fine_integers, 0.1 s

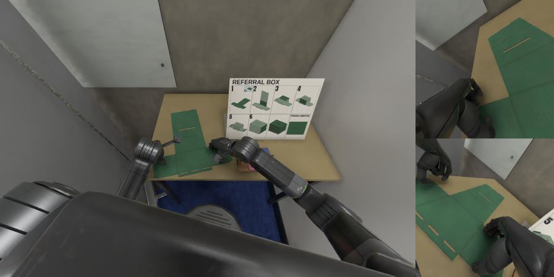R 379 57 820, -8 14 -99, 75 66 3, 70, tips 15 4 125, 21 89 125, 4 89 125, -13 90 122, -28 92 108. L 309 306 817, -8 -7 -99, -74 -66 11, 29, tips 16 -17 107, 16 -78 108, 6 -44 75, -10 -40 66, -21 -39 60. Base. Head 14 55. Camera 65 19 1422, 55 14 -83, 24 -97 0
37854,5716,82036,-12402,-27368,-1379,7021,1464,411,12454,2095,8932,12540,377,8932,12545,-1254,9004,12180,-2763,9199,10821,30883,30644,81715,27746,-12463,-646,2882,1627,-1681,10660,1581,-7772,10822,611,-4354,7460,-1000,-3988,6646,-2147,-3898,5966,0,0,0,2449,9604

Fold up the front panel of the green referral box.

37895,5709,82023,-12395,-27352,-1379,7049,1491,428,12454,2090,8952,12538,382,8953,12547,-1248,8965,12179,-2759,9272,10829,36745,29616,84259,27640,-12558,-739,2885,1648,-1696,10680,1583,-7744,10731,590,-4351,7408,-1002,-3990,6648,-2088,-3874,5889,8,-7,-2,2448,9598
